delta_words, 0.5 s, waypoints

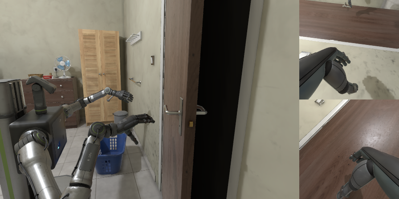R -35 351 808, 68 64 36, 53 -77 37, 114, tips 18 -13 147, 25 124 148, 5 125 149, -15 125 145, -33 123 122. L -212 379 1644, 78 58 22, -50 38 78, 76, tips 17 -9 148, 25 -103 149, 5 -102 149, -15 -103 145, -32 -105 130. Camera 1209, 0 21 98, 100 0 0

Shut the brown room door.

R right 55 down 68 near 83 tipaway 5 cw 14 tipright 2t500500500i500500500r500500500 L right 38 up 115 near 29 tipnear 5 cw 3 tipright 11t500500500i500500500m500500500r500500500l500499501
